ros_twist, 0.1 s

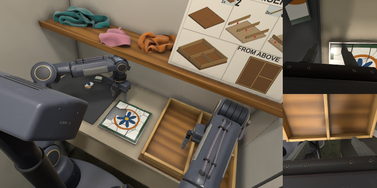R 279 -362 173, 0 0 -100, 0 -100 0, 110. L 487 82 43, 0 0 -100, -9 -100 0, 60. Base. Camera -87 -225 717, 68 21 -70, 41 -91 12

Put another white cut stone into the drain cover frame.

right_twist: {linear: {x: 0.000, y: 0.000, z: 0.000}, angular: {x: 0.00, y: 0.00, z: 0.00}}
right_gripper: {position: 0.110}
left_twist: {linear: {x: 0.158, y: 0.136, z: -0.008}, angular: {x: 0.02, y: 0.03, z: 0.34}}
left_gripper: {position: 0.060}
cmd_vel: {linear: {x: 0.000, y: 0.000}, angular: {z: 0.00}}
